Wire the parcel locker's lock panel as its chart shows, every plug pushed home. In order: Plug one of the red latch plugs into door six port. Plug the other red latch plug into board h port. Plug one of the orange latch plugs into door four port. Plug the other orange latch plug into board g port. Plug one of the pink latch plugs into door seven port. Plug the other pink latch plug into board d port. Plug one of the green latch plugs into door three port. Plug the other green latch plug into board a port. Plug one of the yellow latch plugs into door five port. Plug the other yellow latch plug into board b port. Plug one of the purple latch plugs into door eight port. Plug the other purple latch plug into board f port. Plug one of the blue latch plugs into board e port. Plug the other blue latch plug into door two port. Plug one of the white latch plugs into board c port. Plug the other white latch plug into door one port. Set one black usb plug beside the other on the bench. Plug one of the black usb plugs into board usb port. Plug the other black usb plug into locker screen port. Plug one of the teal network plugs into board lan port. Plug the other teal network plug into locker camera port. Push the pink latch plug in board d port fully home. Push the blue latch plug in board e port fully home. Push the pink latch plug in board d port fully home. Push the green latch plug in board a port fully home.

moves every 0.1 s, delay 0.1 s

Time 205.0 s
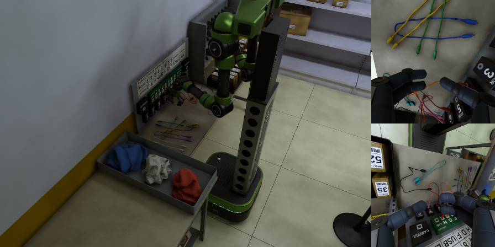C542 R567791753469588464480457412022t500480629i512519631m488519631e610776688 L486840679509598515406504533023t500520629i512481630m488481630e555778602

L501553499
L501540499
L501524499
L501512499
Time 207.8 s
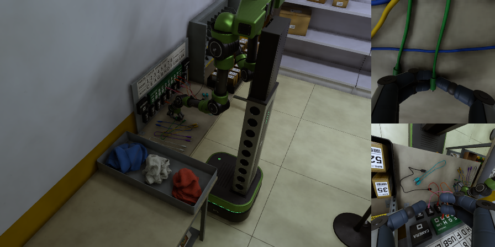C542 R567791753469588464480457412022t500480629i512519631m488519631e610776688 L486869679509598515406503535006t500513628i512490630m488490630e551778606

Lt500490493i500507496
L501502499t500491495
L500500499m500509495
L500498499
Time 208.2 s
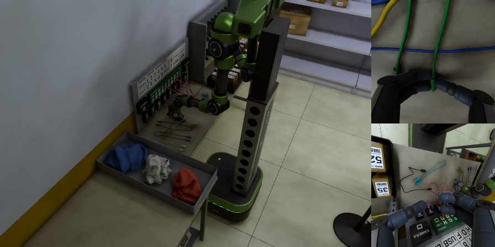C542 R567791753469588464480457412022t500480629i512519631m488519631e610776688 L486869679509598515406503535004t500511626i512490629m488491630e551778606

L500496500
L501493500t500493497i500506498m500508496
L501491500t500495498i500505498m500506497
L501493499
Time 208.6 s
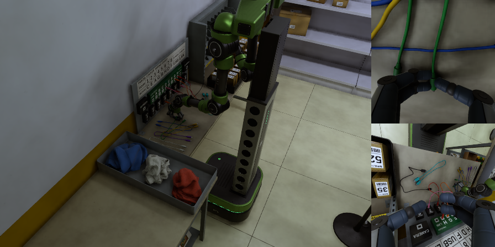C542 R567791753469588464480457412022t500480629i512519631m488519631e610776688 L486868679509598515406504535003t500511627i512490630m488491631e552778606

hold
L501498499m500507496
hold
hold
L497490499
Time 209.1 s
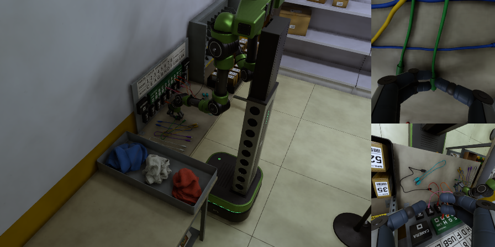C542 R567791753469588464480457412022t500480629i512519631m488519631e610776688 L486867679509598515406504535004t500511627i512490630m488491631e552778606

L494480497501499500500
L489465495503497500500
L486454493507494500500
L484442489512488499500
